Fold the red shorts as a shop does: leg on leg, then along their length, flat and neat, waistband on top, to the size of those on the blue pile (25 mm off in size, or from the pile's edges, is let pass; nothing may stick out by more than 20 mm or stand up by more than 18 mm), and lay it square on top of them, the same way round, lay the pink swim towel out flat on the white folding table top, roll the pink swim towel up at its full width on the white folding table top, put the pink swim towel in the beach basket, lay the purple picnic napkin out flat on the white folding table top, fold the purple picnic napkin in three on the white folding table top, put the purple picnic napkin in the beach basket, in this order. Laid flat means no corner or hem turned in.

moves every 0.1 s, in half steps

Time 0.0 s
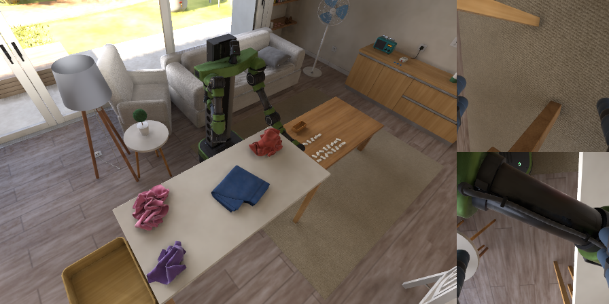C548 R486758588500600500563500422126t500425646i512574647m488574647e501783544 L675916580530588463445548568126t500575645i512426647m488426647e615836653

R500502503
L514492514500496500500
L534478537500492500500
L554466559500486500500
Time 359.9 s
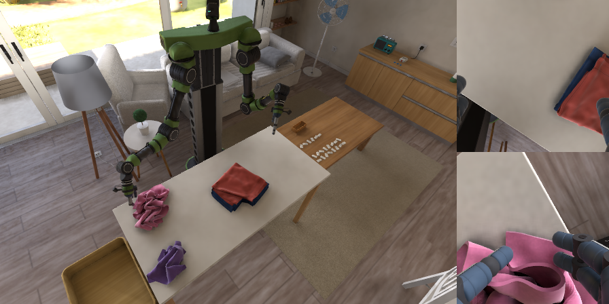C548 R377825440499600498483502599039t500471646i512528646m488528646e428764532 L592762548496598482481482403126t500575646i512426646m488426646e560776617

R503494508502540499500
R503496508502536499500
R502498506502526499500
hold
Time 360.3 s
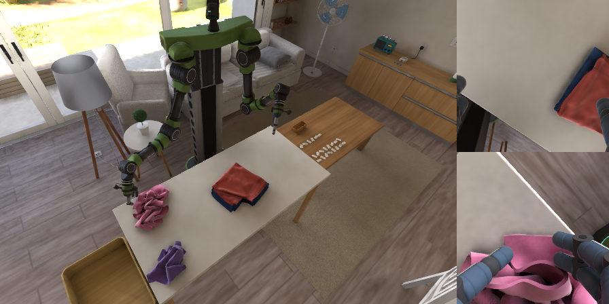C548 R377824441500600499503501600040t500471646i512528646m488528646e430766534 L592762548496598482481482403126t500575646i512426646m488426646e560776617

hold
R502498503
hold
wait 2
R504500505
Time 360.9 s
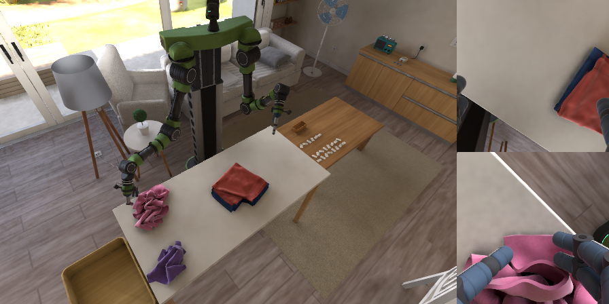C548 R377824441500600500506500600040t500471646i512528646m488528646e430766534 L592762548496598482481482403126t500575646i512426646m488426646e560776617

R505502506
R505504506
hold
hold
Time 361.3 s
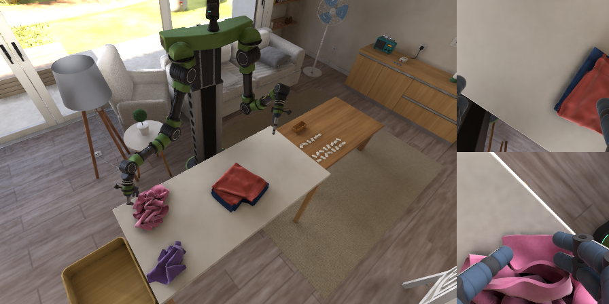C548 R377825441500600500506500600040t500471646i512528646m488528646e430766534 L592762548496598482481482403126t500575646i512426646m488426646e560776617

hold
R507506502
R511512501
R516520500
R517522499
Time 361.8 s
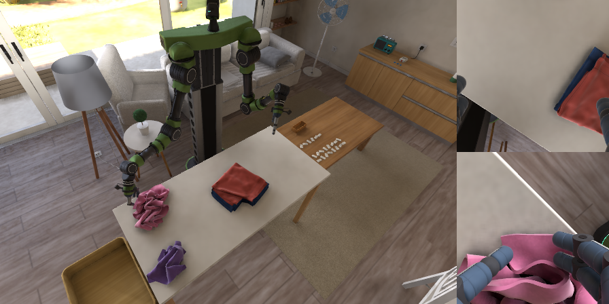C548 R378826441500600500506500600040t500471646i512528646m488528646e430766534 L592762548496598482481482403126t500575646i512426646m488426646e560776617

R516522498
R514522499
R513518500
R510514503
